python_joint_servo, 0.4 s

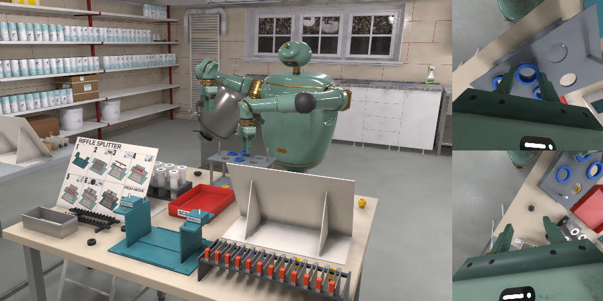R joints 123 58 -99 114 -112 121 -141, 401 -271 336, 0 0 -100, 42 91 0, 62. L joints 99 5 -100 98 122 -96 93, 383 -45 169, 0 0 -100, 48 88 0, 48. Torso joints 388. Base. Camera 1751 1053 663, -72 -64 -27, -67 74 1
right.servo_j([2.145, 1.012, -1.719, 1.981, -1.950, 2.120, -2.459])
right.gripper.move(0.062)
left.servo_j([1.725, 0.088, -1.740, 1.706, 2.122, -1.674, 1.616])
left.gripper.move(0.048)
torso.move(0.388)
base.move(0.000, 0.000, 0.000)

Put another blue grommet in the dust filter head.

left.servo_j([1.711, 0.088, -1.747, 1.705, 2.103, -1.665, 1.614])
left.gripper.move(0.043)
